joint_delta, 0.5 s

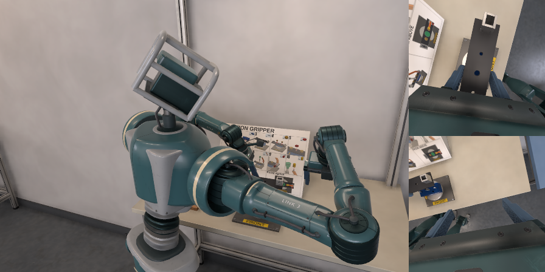R joints 82 82 -64 127 -87 84 18, 399 -300 1104, 34 18 -92, 47 -88 1, 110. L joints 85 34 -93 123 -111 66 35, 388 11 984, 22 -35 -91, -84 -54 1, 56. Torso joints 440. Base. Camera -382 -762 1644, 53 75 -39, 80 -59 -6

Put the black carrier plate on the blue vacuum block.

R499501499500500498499500 L453460470448442450475490 B500500500
